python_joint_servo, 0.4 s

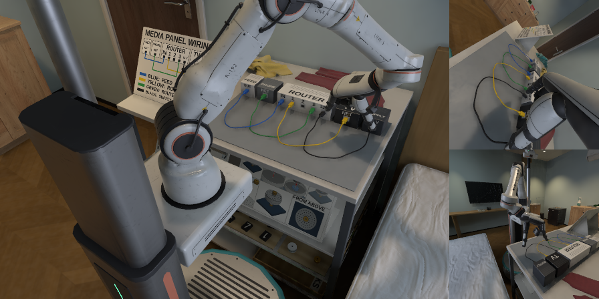R joints 38 35 95 -110 -77 50, 598 -225 120, 33 -2 -94, 17 99 3, 98, tips 21 -16 175, 21 146 177, 9 62 105, -14 57 94, -30 56 85. Torso joints 545. Base. Camera -374 -469 797, 59 48 -65, 58 -81 -8
arm.servo_j([0.665, 0.604, 1.666, -1.924, -1.342, 0.870])
arm.gripper.move(0.098)
arm.move_thumb(0.021, -0.016, 0.175)
arm.move_index(0.021, 0.146, 0.177)
arm.move_middle(0.009, 0.062, 0.105)
arm.move_ring(-0.014, 0.057, 0.094)
arm.move_little(-0.030, 0.056, 0.085)
torso.move(0.545)
base.move(0.000, 0.000, 0.000)

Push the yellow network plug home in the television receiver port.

arm.servo_j([0.741, 0.520, 1.730, -1.945, -1.359, 0.956])
arm.move_thumb(0.021, -0.017, 0.175)
arm.move_index(0.021, 0.149, 0.176)
arm.move_little(-0.030, 0.056, 0.084)
